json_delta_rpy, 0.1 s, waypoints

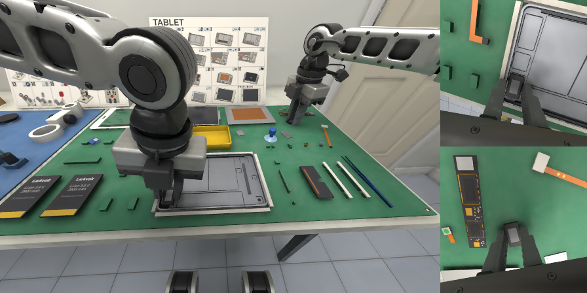R 540 -238 12, 1 -1 -100, -97 -25 0, 20. L 272 96 20, 0 19 -98, 5 -98 -19, 24. Base. Head 0 41. Camera 124 0 260, 75 0 -66, 0 -100 0

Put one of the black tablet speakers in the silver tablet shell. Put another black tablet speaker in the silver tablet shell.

{"right": {"position": {"x": 0.1, "y": -1.0, "z": -0.1}, "grip": 0.16}, "left": {"position": {"x": 0.0, "y": 0.0, "z": 4.0}, "rotation": {"roll": -2.8, "pitch": -0.2, "yaw": 0.3}}, "base": {"forward": 0.4, "left": 0.0, "turn_left": 0.0}, "head": {"pan": -0.4, "tilt": -0.7}}
